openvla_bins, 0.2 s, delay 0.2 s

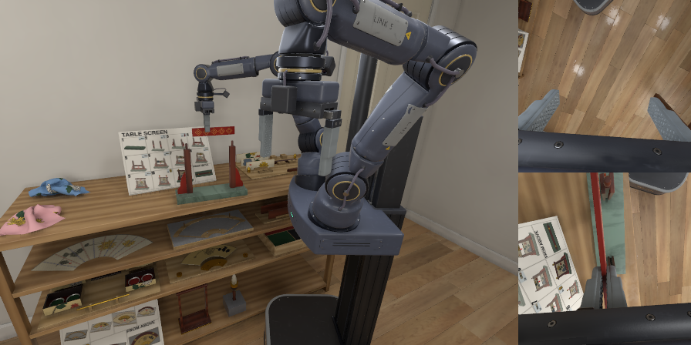R -224 -188 1109, -2 93 37, 36 35 -86, 5. L 56 -25 426, -3 93 36, 72 27 -64, 110. Base. Camera 544, 3 -93 -36

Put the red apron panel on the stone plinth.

127 133 129 128 128 128 0 128 128 128 128 128 128 255 128 128 128
